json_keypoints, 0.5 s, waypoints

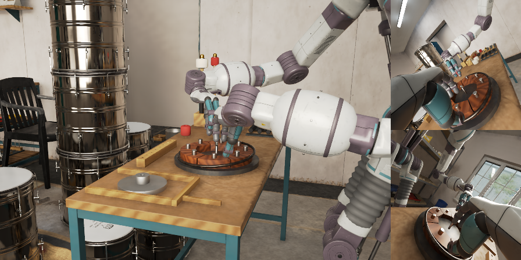R 521 2 95, -23 40 -89, -48 75 46, 47, tips 21 24 153, 34 91 155, 9 92 154. L 414 210 96, 26 -35 -90, -50 75 -43, 51, tips 22 -22 153, 34 -94 155, 9 -94 154. Camera 103 1283 390, 34 -91 -22, -94 -35 1
{"right": {"points": [548.9, -45.8, 201.5, 537.1, -22.9, 79.5, 504.8, 27.2, 110.6], "thumb": [21.4, 24.0, 153.4], "index": [34.0, 91.3, 154.5], "middle": [8.7, 91.9, 154.4]}, "left": {"points": [382.8, 251.5, 204.1, 396.5, 236.7, 80.6, 431.8, 183.2, 111.4], "thumb": [21.5, -22.1, 153.3], "index": [33.7, -93.5, 154.6], "middle": [9.1, -93.9, 154.4]}}

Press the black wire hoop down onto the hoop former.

{"right": {"points": [436.8, -17.4, 211.6, 426.1, 6.4, 89.7, 400.7, 60.3, 121.1], "thumb": [21.0, 23.7, 153.3], "index": [34.0, 91.4, 154.5], "middle": [8.7, 91.3, 154.3]}, "left": {"points": [480.3, 316.2, 225.2, 472.8, 325.9, 99.6, 521.3, 267.1, 116.3], "thumb": [21.5, -18.7, 153.2], "index": [33.7, -97.0, 154.6], "middle": [9.1, -97.4, 154.5]}}
